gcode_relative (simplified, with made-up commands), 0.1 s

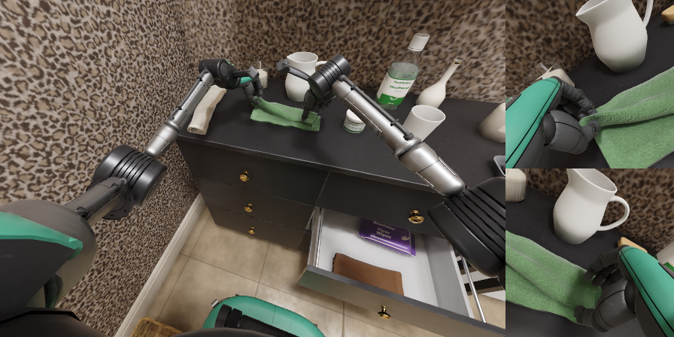R 692 39 904, 15 17 -97, 98 -15 12, 38, tips 15 21 124, 21 74 125, 4 74 125, -12 74 121, -28 76 109. L 740 221 888, 19 -21 -96, -97 14 -22, 2, tips 17 -44 121, 21 -62 125, 3 -60 124, -13 -56 122, -28 -57 109. Base. Head 18 42. Camera 145 26 1264, 60 23 -77, 31 -95 -5

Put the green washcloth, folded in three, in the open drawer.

T1 G91 G1 X0.7 Y0.0 Z-3.1 A-0.2 B-0.7 C0.0 S30.1
T1 M100 (middle) 0.0 -1.5 0.0
T1 M100 (ring) 0.0 -1.2 0.0
T1 M100 (little) 0.0 -1.2 0.0
T2 G91 G1 X0.0 Y0.0 Z0.0 A0.0 B0.0 C0.0 S0.0
